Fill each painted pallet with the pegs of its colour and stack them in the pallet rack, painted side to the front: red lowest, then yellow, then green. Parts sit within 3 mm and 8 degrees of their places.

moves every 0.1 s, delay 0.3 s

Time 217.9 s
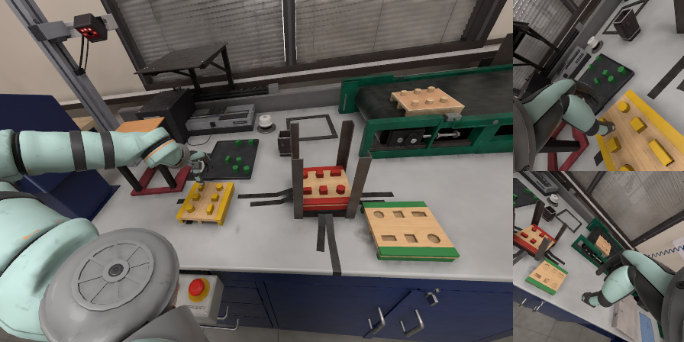C542 R581519283500600500526500596026t513513604i513566605m505536562e606517206 L448598362501600500480500402041t513488604i520433605m506434605e395522291 E546533

B514442499
B513447499
B511455499
B509465499
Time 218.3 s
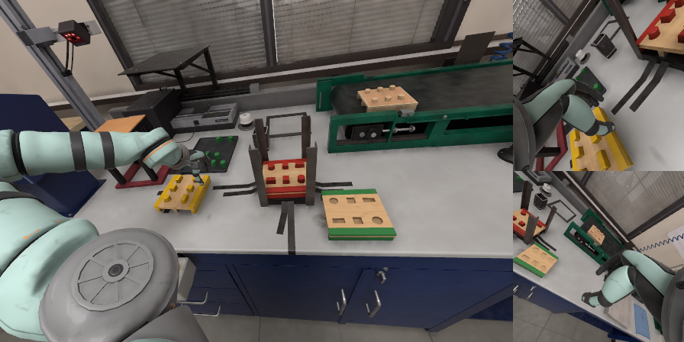C541 R580519283500600500526500596026t513513604i513566605m505536562e604517207 L447598362501600500481500402041t513488604i520433605m506434605e393522291 E546533

B506475499
B503487500
hold
hold
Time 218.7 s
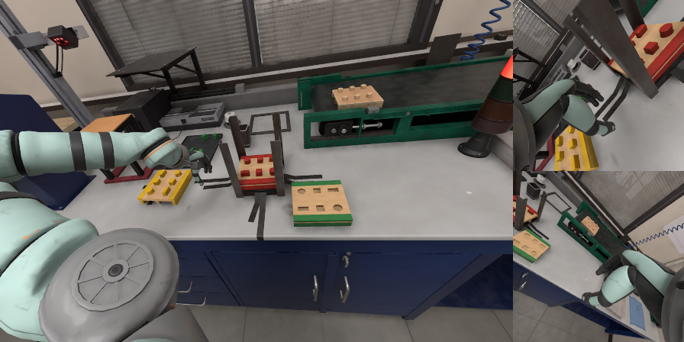C541 R580520283500600500526500596026t513513604i513566605m505536562e603517208 L446597362500600500481500402041t513488604i520433605m506434605e392522292 E546533

hold
hold
hold
hold
